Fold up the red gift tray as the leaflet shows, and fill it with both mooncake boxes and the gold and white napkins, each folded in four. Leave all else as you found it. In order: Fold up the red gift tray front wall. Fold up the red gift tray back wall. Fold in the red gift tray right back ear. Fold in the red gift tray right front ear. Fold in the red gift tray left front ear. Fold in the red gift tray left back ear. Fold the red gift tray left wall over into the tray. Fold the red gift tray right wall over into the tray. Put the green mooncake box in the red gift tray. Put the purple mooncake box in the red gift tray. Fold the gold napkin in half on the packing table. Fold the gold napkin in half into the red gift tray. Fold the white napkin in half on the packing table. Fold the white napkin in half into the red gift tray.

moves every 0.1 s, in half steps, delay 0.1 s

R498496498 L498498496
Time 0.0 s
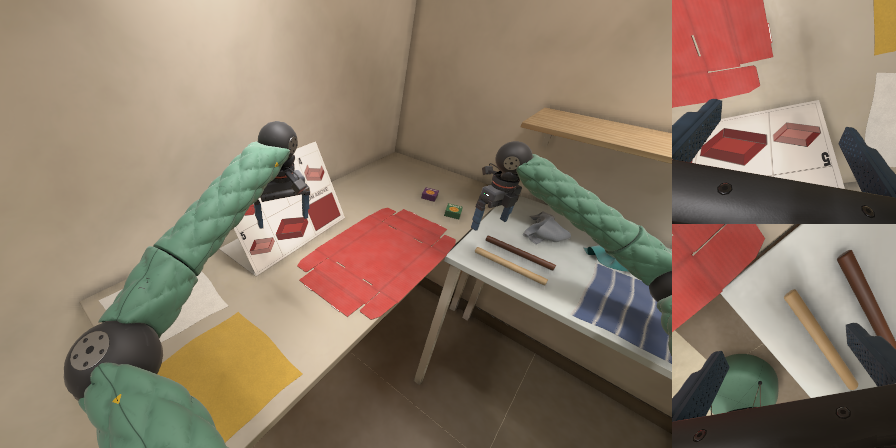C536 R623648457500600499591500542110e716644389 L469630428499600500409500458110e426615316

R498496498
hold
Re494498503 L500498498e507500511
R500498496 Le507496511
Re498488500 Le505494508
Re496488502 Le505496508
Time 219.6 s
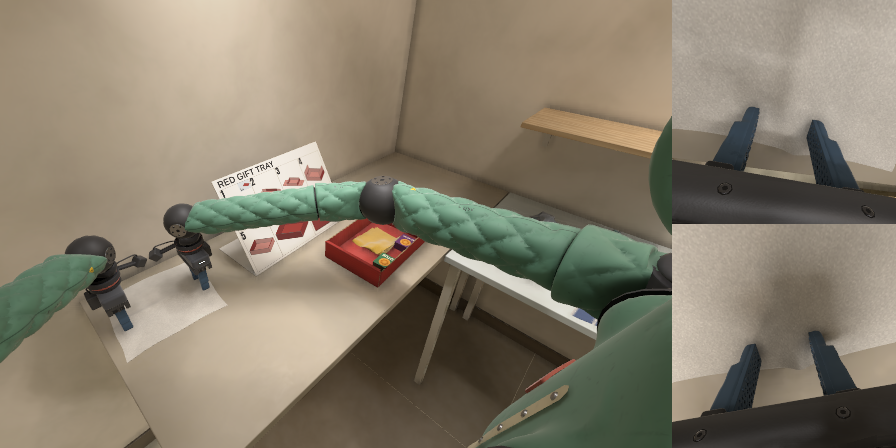C536 R409681419501600501430500571046e535606419 L372681384500600499569500428046e395593263

R504498498500500502493 L502498498500500500493
hold
hold
hold
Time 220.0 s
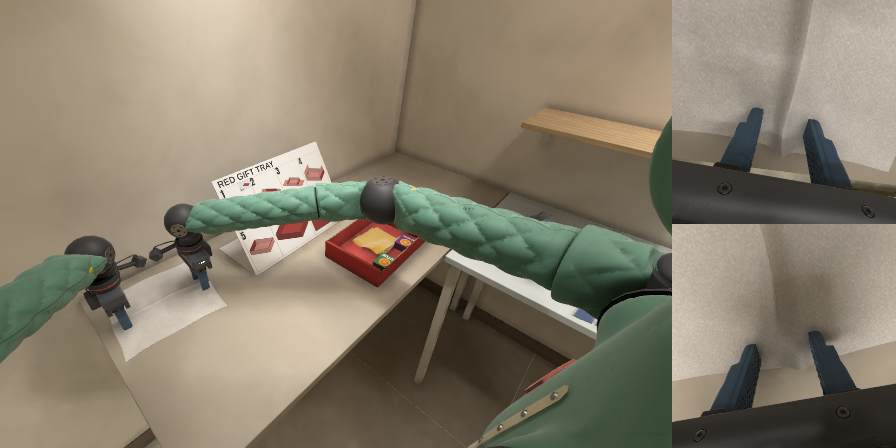C536 R409681419500600500430500571039e535606419 L372681384500600499569500428039e395593263

hold
hold
R502498500500500500491 L502498498500500500491
hold
hold
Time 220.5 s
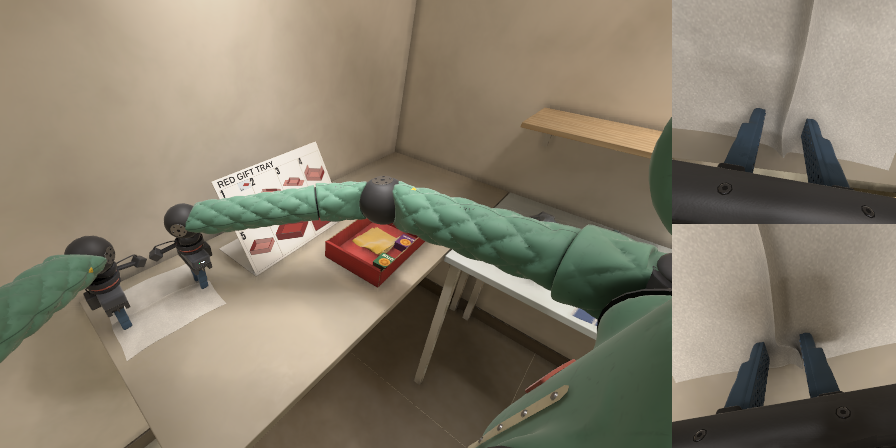C536 R409681419500600500430500571030e535606419 L372681384500600500569500428030e395593263

hold
R504498500500500500493 L504498500498500500493
hold
L504498498500500500500
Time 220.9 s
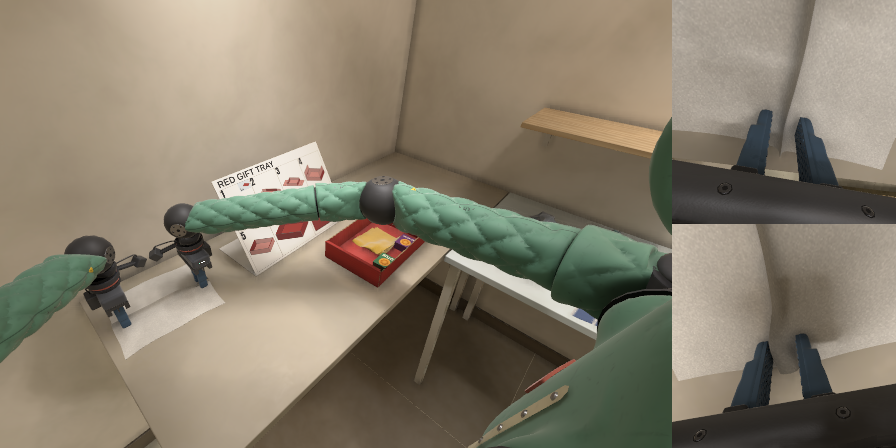C536 R409681419501600500430500571023e535606419 L372681384500600499569499428023e395593263

L502498498
R502498498500500500491 L502498498500500500490
L502498498500500500490
hold
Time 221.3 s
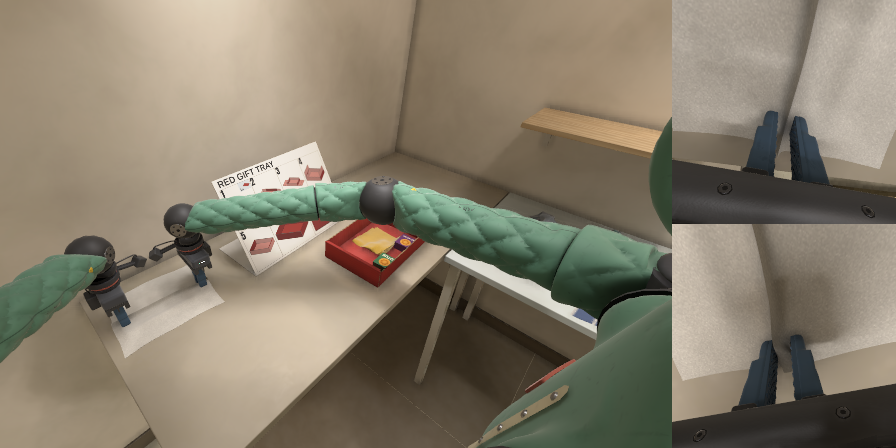C536 R409681419501600500430500571015e535606419 L372681384500600499569500428013e395593263

R504498500
R504498500502500500494 L504498500500500500495
hold
hold
hold
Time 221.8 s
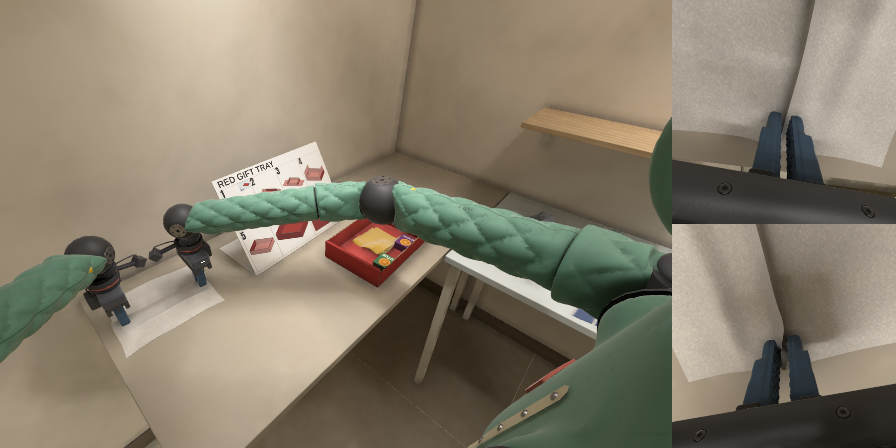C536 R409681419501600501430500571010e535606419 L372681384500600500569500428007e395593263

R504498500498500500495 L502498498500500500495
R504498500498502500495
R504498500
hold
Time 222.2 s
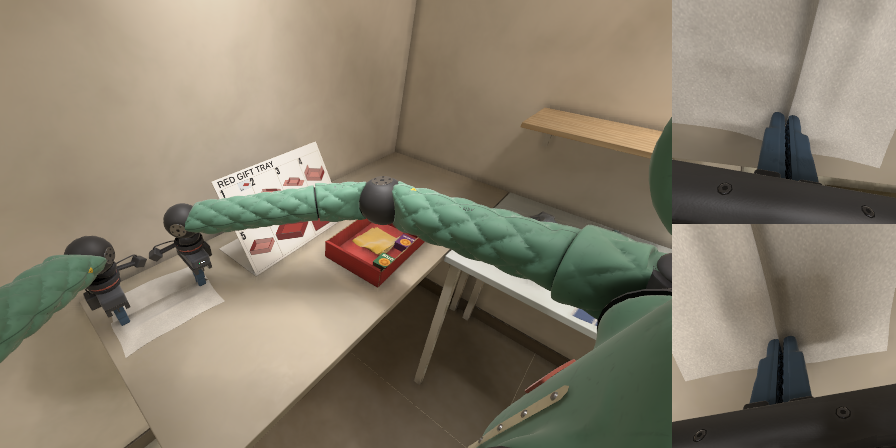C536 R409681419501600500430501571003e535606419 L372681384500600500569500428002e395593263

hold
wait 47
R504488498 L502488498e502498520
R504474498 L502474498
R506446497 L504446496
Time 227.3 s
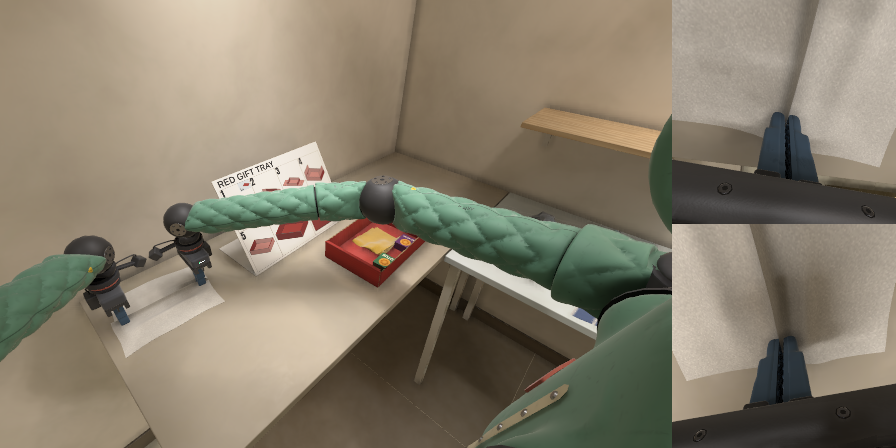C536 R409680419501600500430501572003e535606419 L372680384500600500569500428002e395592263

R508426495 L509426493
R511412493 L509410493
R513412491e492464497 L513410491
R521420486500498500500e502462504 L521418484
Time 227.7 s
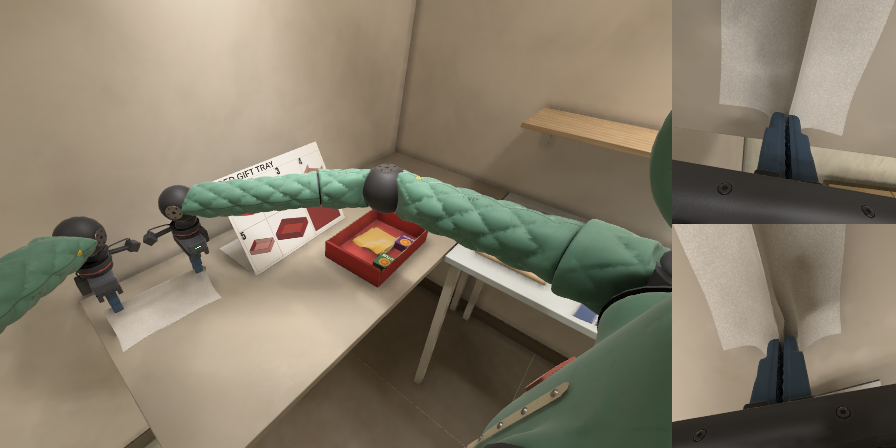C536 R410666418501600500430500572003e537599422 L373665383500600500569500428002e395587260

R532426477 L534428477498498500500e499478490
R547440468e520484520 L547440466e498480478
R559456461e532496525 L560456459e500482474
R568482455500498500500e532512527 L568478451e499504464
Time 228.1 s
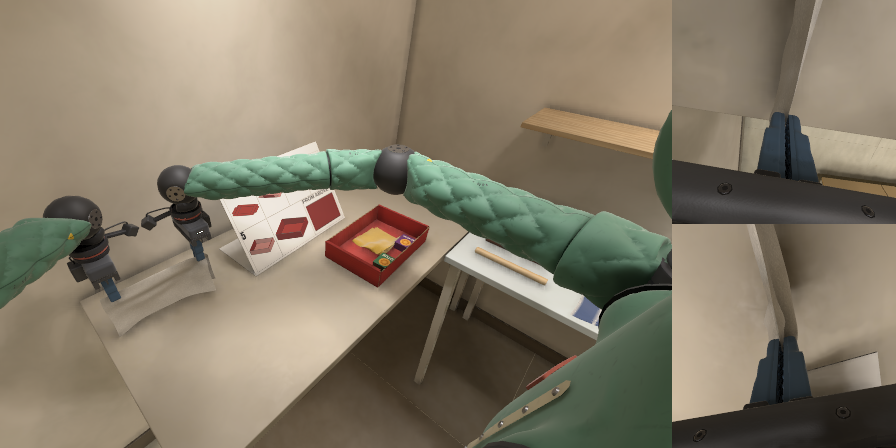C536 R417652413500600501430500571003e542589427 L380652377500600500570500428002e394580253

R570480456e534502527 L572482452500498500500e499504462
R574488460e536504525 L576490458e500504472
R579494468498498500500e546510528 L581496465498498500500e501502486
R584492483e548510530 L584494479498498498500
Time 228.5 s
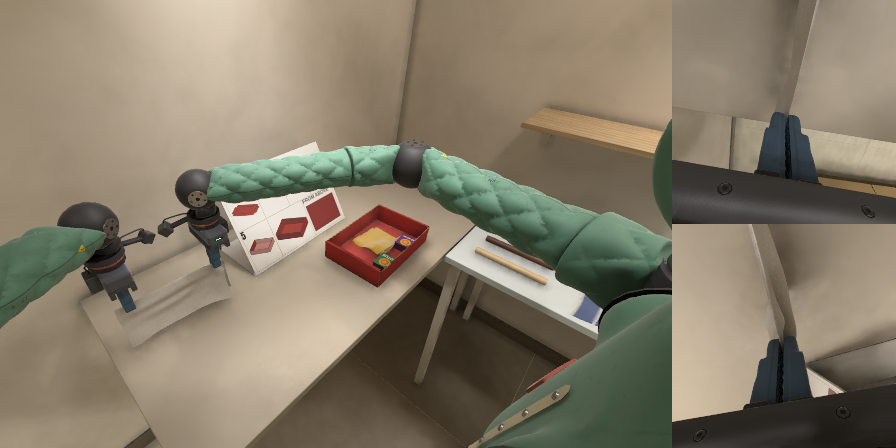C536 R431650404500600501429499571003e553589435 L395650368499600500570500429002e395580243

R585494497498498498500e554506531 L585492495
R585498513500498498500e558504531 L585496513500498500500
R582500527 L584498527
R575496538 L577496538500498500500
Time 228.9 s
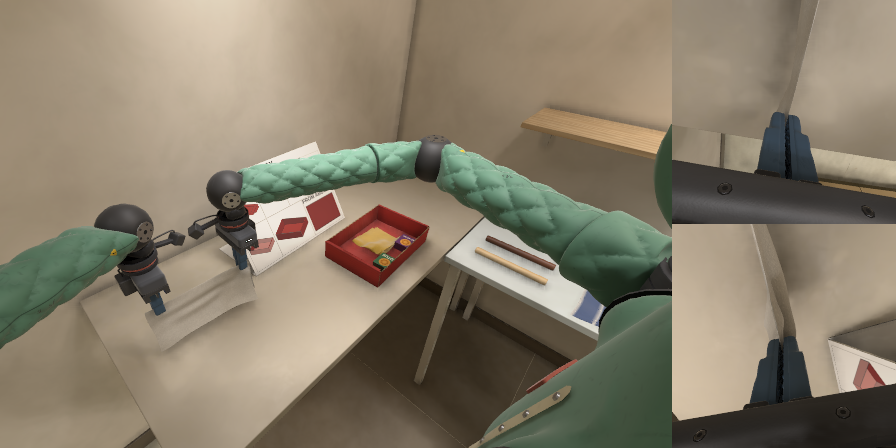C536 R448649405500600501428499569003e567589443 L412649368500600499571500430002e395579243

R572498546498498500500 L575498544
R572500548 L574500546e502498574
R572498550 L574498546
R570498550e559500519 L572496546500498500500
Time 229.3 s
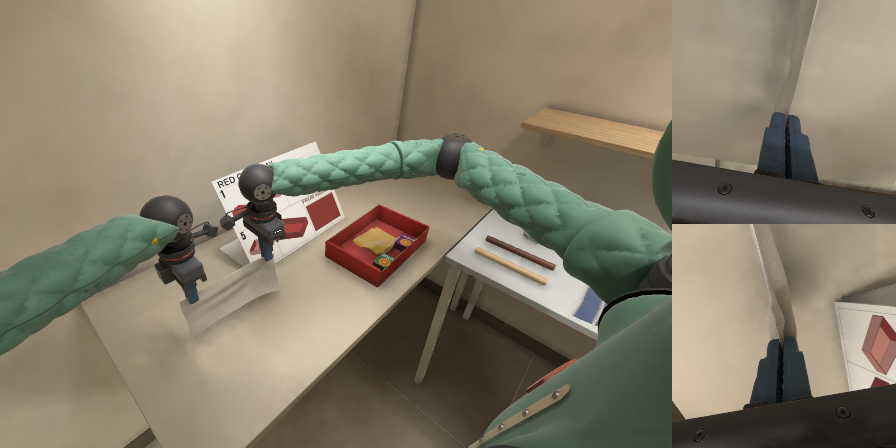C536 R462650414500600500427500569003e582590449 L427649377500600499572500430002e395579254

R570500550500498498500 L570498546
R568498548 L568496546
R568498546 L569498544
R561498541 L563498539
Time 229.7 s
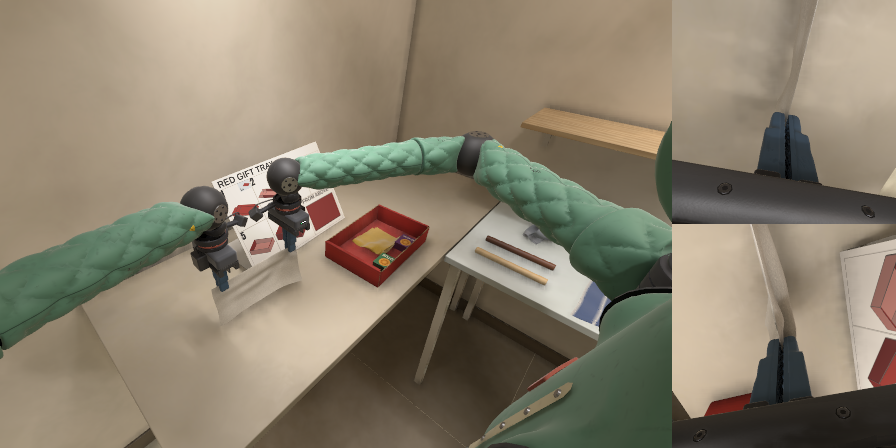C536 R476650424500600500427500568003e597589453 L441649386500600499572500431002e396578268

R548498532 L550498532500498500500e513498561
R538496525e528500502 L538498525e512498551
R529496518 L530498521e510506545
R517496509 L517496511
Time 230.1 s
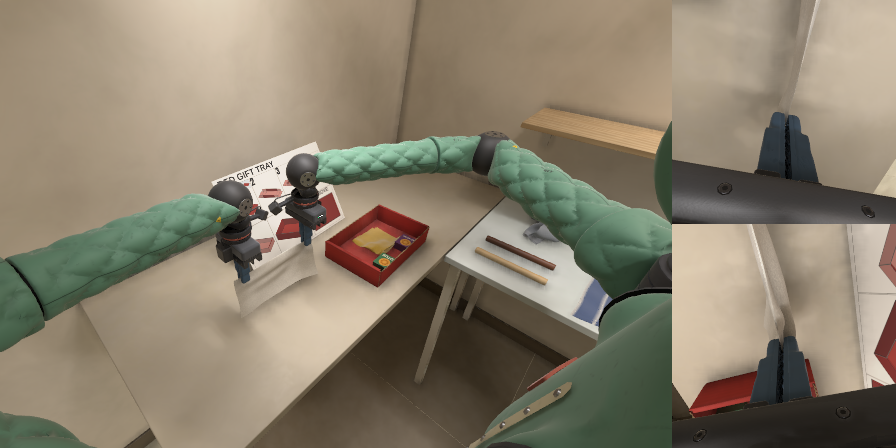C536 R485650430500600500427500568003e608589455 L450649393500600499573499432002e398577278

R508498503 L508498503
hold
hold
hold
